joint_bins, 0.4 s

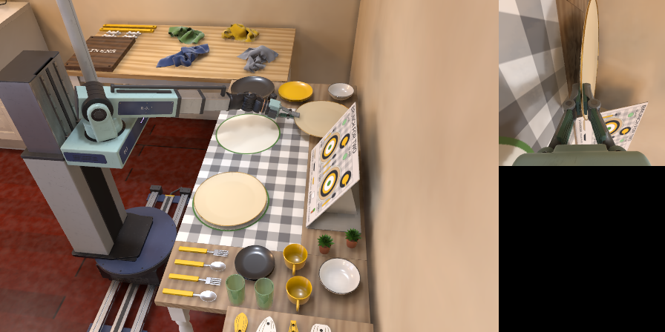R joints -31 73 87 100 -86 -31 5, 799 317 59, 96 -1 -28, 28 0 96, 3. Torso joints 599. Camera 855 -1214 1181, -13 72 -68, 99 14 -4

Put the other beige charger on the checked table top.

119 127 120 120 126 115 135 0 128
